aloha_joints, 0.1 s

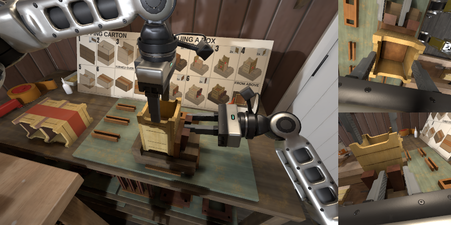R joints 26 20 -27 107 94 -66 129, 404 31 142, 0 98 -18, 100 0 0, 34. L joints 103 35 -83 110 105 -100 -13, 379 105 206, 0 0 -100, -100 -1 0, 73. Torso joints 428. Base. Head 14 42. Camera 120 20 428, 72 18 -67, 24 -97 0
[1.793, 0.612, -1.447, 1.923, 1.832, -1.740, -0.220, 0.66, 0.447, 0.352, -0.473, 1.873, 1.643, -1.146, 2.244, 0.31, 0.428, 0.000, 0.000, 0.000, 0.244, 0.732]

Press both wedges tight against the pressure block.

[1.773, 0.621, -1.460, 1.937, 1.807, -1.721, -0.223, 0.66, 0.450, 0.352, -0.472, 1.867, 1.646, -1.147, 2.240, 0.00, 0.428, 0.000, 0.000, 0.000, 0.244, 0.732]
